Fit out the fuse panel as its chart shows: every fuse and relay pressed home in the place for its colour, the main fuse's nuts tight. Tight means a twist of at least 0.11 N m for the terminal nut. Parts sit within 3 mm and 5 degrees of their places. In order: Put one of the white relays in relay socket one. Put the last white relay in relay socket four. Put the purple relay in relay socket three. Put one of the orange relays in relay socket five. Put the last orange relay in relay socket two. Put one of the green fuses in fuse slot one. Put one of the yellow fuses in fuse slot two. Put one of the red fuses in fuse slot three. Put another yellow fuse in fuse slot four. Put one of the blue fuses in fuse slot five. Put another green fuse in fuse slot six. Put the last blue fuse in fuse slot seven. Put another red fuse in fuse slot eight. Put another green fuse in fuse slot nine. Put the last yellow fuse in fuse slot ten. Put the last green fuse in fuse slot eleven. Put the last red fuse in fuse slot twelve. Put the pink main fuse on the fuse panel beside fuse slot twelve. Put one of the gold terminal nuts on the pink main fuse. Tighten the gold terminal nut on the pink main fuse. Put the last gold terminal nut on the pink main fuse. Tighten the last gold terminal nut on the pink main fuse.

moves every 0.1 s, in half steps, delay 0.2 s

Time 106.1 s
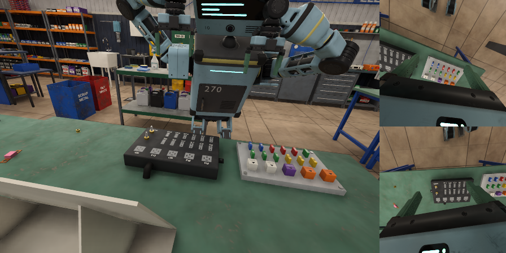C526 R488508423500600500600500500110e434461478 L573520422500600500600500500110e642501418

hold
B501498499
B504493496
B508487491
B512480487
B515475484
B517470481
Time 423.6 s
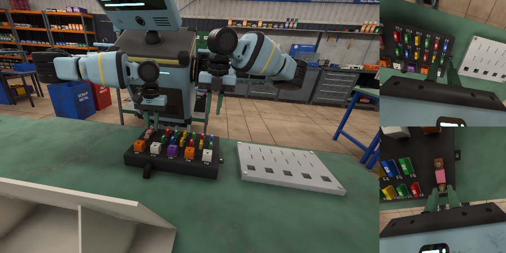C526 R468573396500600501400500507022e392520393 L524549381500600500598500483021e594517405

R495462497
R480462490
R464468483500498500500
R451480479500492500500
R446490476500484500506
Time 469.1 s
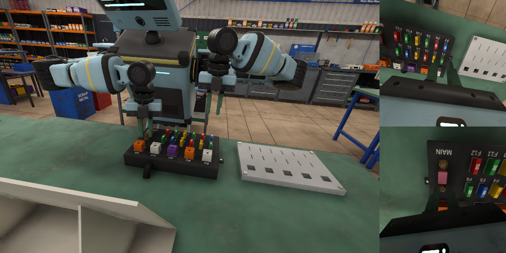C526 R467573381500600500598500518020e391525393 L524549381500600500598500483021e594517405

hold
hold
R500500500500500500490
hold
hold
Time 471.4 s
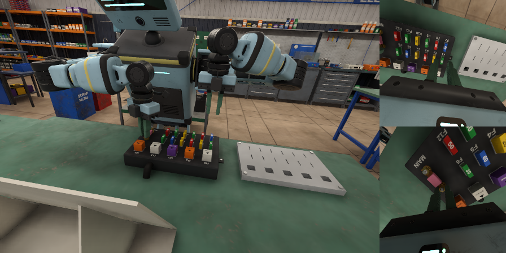C526 R466573381500600500579501439013e390526393 L524549381500600500598500483021e594517405

hold
R500496500
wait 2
R500496500498500500514
R500496500500500500507
R500498500500500500500
hold
R500502500500488500500
R502500500500464500500
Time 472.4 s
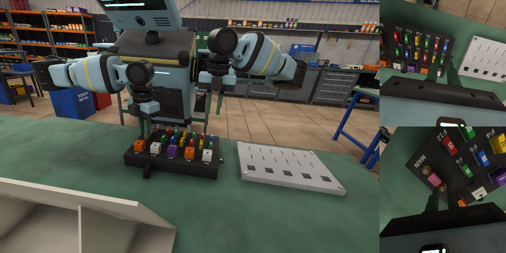C526 R466573381500600500579500439020e390526393 L524549381500600500598500483021e594517405

R504500499500442500500
R504500497500426500500
R504500499500420500500
R504500501500416500500
R504500501500422500500
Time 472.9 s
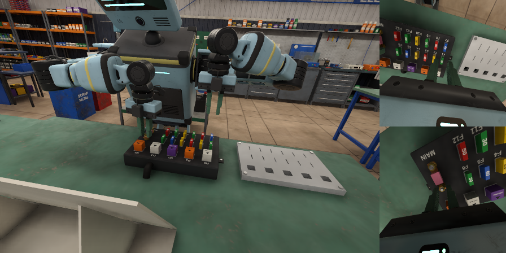C526 R466573380500600500596500473020e390526393 L524549381500600500598500483021e594517405

R504500499500432500500
R502500500500454500500
R502500500500478500500
hold
R500500500
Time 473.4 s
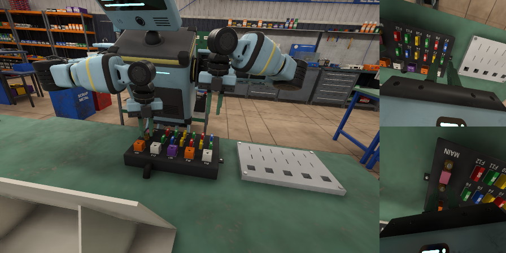C526 R467573381500600500593500536020e391526393 L524549381500600500598500483021e594517405

R500500500500500500490
hold
hold
hold
hold
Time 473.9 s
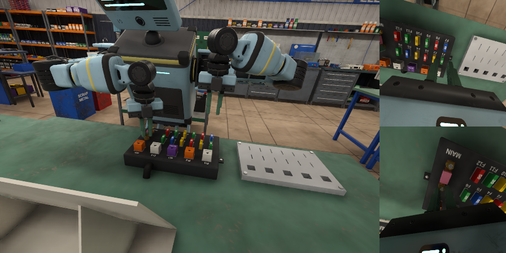C526 R467573380500600500592500538012e391526393 L524549381500600500598500483021e594517405

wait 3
R500502500
hold
hold
R500502500500520500500
R498502500500540500500
R498502500500554500500e496494501
R496502501500562500500
R496502501500566500500
R498502500500566500500
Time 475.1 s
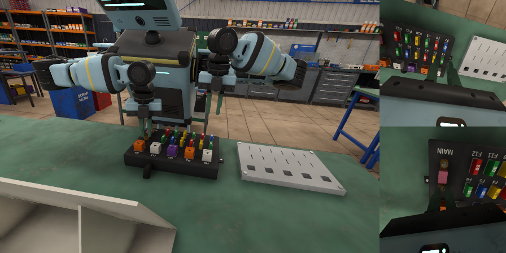C526 R467573380500600500600500509012e391525393 L524549381500600500598500483021e594517405

R498504500500562500500
R498504502500558500500
R498504502500552500500
R500502502500546500500
R500502502500528500500
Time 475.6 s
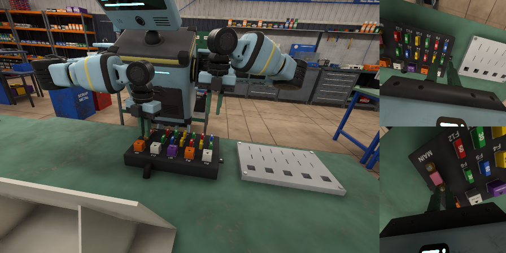C526 R466573380499600500588500453012e390525393 L524549381500600500598500483021e594517405

hold
hold
R500500500500500500500
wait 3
R500500500500500500507
hold
hold
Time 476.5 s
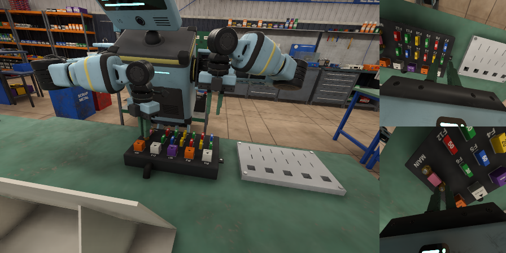C526 R465573381499600500579500439012e390525393 L524549381500600500598500483021e594517405

hold
R500500500500498500500
R502500500500482500500
R504502499502458500500
R506502499502438500500
R504502499500424500500
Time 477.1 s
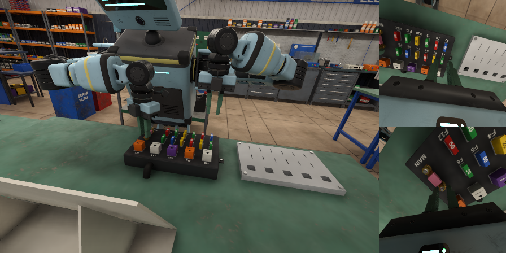C526 R466573381499600500582500443019e390525393 L524549381500600500598500483021e594517405

R504500501500416500500
R504500501500416500500
R504500501500426500500
R504500499500438500500
R502500500500460500500
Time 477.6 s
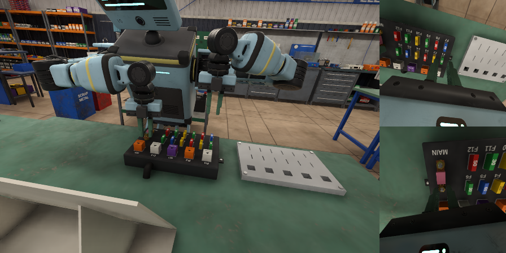C526 R467573381500600500600500508019e391526393 L524549381500600500598500483021e594517405

hold
hold
R500500500500500500490
hold
hold
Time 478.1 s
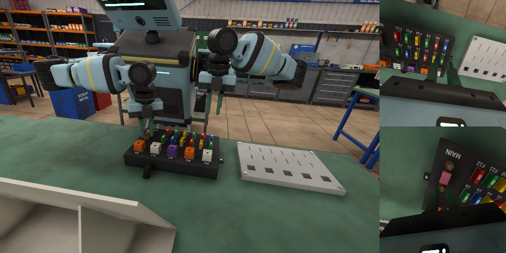C526 R467573381500600500592500538019e391526393 L524549381500600500598500483021e594517405

hold
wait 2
R500500500500520500500
R500500500500542500500
R498500500500556498500
R498500500500562498500
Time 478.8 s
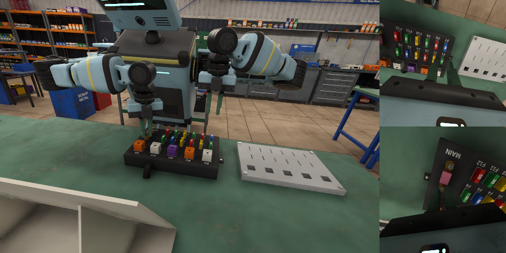C526 R467573381499600500594501533013e391525393 L524549381500600500598500483021e594517405

R498500500500564500500
R498500500500564500500
R498498500500562500500
R498498500500558500500
R498498500500554500500
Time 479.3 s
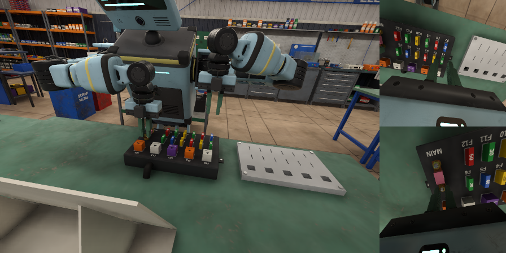C526 R466573380500600500598500478013e390526393 L524549381500600500598500483021e594517405

R500498502500546500500
R500498500500528500500
hold
hold
R502498500500500500514
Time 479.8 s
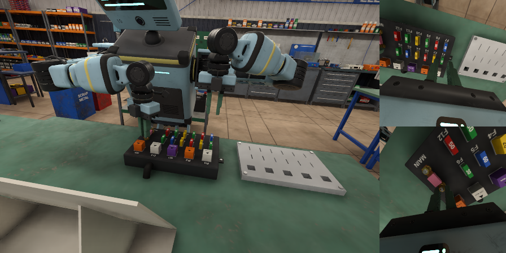C526 R465573381499600500579501439013e390526393 L524549381500600500598500483021e594517405

R502498500500500498507
hold
R498500500500498500500
R500500500500494502500
R500500500500476500500
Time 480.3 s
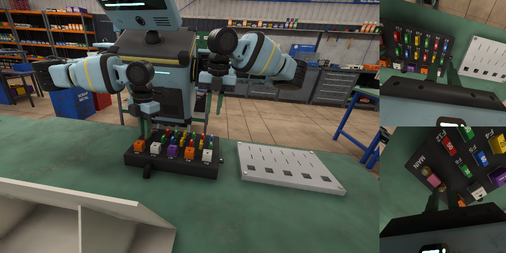C526 R466573381500600500579500439020e390526393 L524549381500600500598500483021e594517405

R502500498500454500500
R502500498500434500500
R504502499500422500500
R504502501500416500500
R504502501500418500500
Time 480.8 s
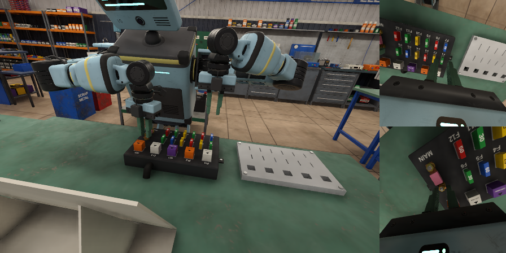C526 R466573380500600500594500466020e390526393 L524549381500600500598500483021e594517405

R504500501500428500500
R504500501500442500500
R502500500500466500500
hold
hold
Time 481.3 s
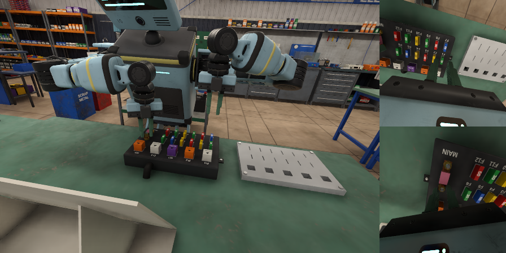C526 R467573381500600500594500533020e391526393 L524549381500600500598500483021e594517405

R500500500500500500490
hold
hold
hold
hold
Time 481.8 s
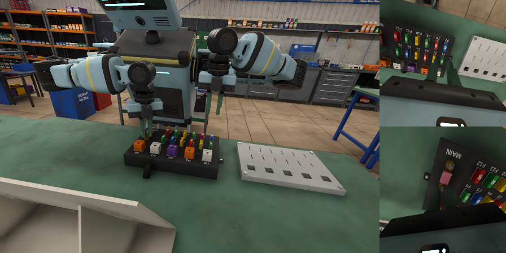C526 R467573381500600500592500538013e391526393 L524549381500600500598500483021e594517405

hold
R500500500500520500500
R498500500500540500500
R498500500500554500500
R498500500500562500500
R498500500500566500500
R498500502500566500500
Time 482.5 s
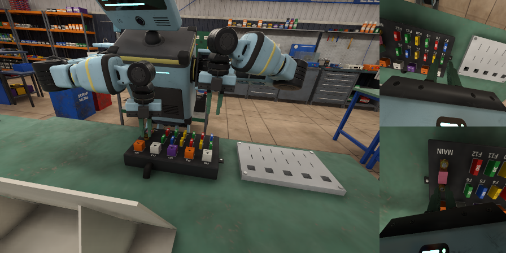C526 R467573380500600500600500508012e391526393 L524549381500600500598500483021e594517405

R498500502500562500500e498492500
R498500502500556500500
R498500502500552500500
R498500502500546500500
R500500502500528500500
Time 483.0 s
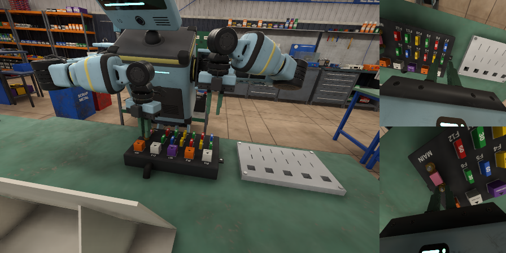C526 R466573380500600500588500453012e390525393 L524549381500600500598500483021e594517405

hold
hold
R502500502500498500507
hold
hold
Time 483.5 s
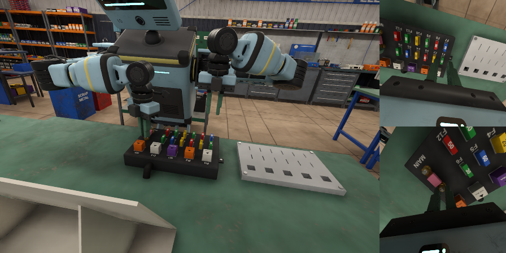C526 R465573381500600500579500439013e390525393 L524549381500600500598500483021e594517405

hold
R498500498500496500500
R500500498500478500500
R502500498500454500500
R504500499500434500500
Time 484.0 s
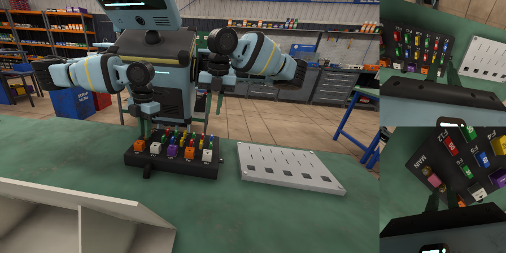C526 R466573381500600500581500442019e390525393 L524549381500600500598500483021e594517405

R504500499500422500500
R504500499500418500500
R504500499500418500500
R504500499500426500500
R502500502500442500500
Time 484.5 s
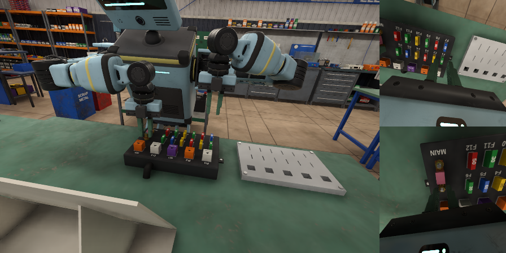C526 R467573381500600500600500504019e390525393 L524549381500600500598500483021e594517405

R502500502500466502500
hold
hold
R500500500500500500490
hold
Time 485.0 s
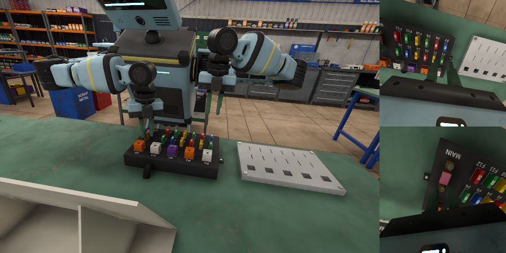C526 R467573381499600500592501538019e392525393 L524549381500600500598500483021e594517405

R500500500
hold
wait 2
R500500500500520500500
R498500500500542500500
R498500498500556498500
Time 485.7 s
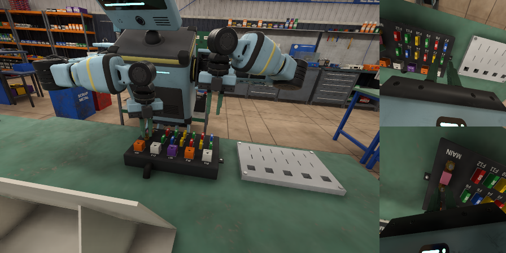C526 R467573381499600500593501537013e391525393 L524549381500600500598500483021e594517405

R498500500500560498500
R496500501500564500500
R496498501500566500500
R498500500500562500500
R498500500500556500500
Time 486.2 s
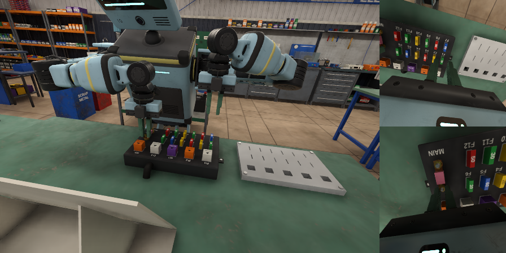C526 R466573380500600500599500484013e391526393 L524549381500600500598500483021e594517405

R498498500500552500500
R498498500500546500500
R500498500500528500500
R500498500
hold
